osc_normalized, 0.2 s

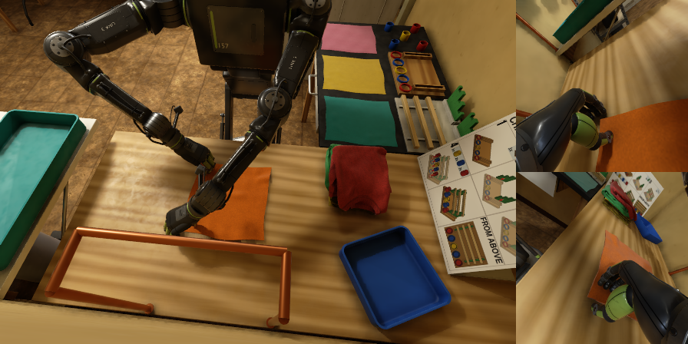R 361 -113 17, 0 1 -100, 15 99 1, 35, tips 15 22 125, 21 71 125, 4 72 125, -13 72 122, -28 74 110. L 596 -117 17, 1 -3 -100, -34 94 -3, 36, tips 15 -22 125, 21 -72 126, 4 -72 125, -13 -72 122, -28 -74 109. Base. Camera 850 145 812, -51 -6 -86, -11 99 0

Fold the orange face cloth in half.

[-0.001, 0.001, -0.002, 0.000, 0.000, 0.000, 0.44, 0.000, 0.025, 0.000, 0.000, -0.028, 0.005, 0.000, -0.028, 0.003, 0.000, -0.004, 0.000, 0.000, -0.013, 0.000, 0.000, 0.000, 0.000, 0.000, 0.000, 0.000, 0.46, 0.001, -0.019, 0.000, 0.000, 0.020, 0.000, 0.000, 0.026, 0.000, 0.000, -0.001, 0.000, 0.000, -0.001, 0.000, 0.000, 0.000, 0.000]
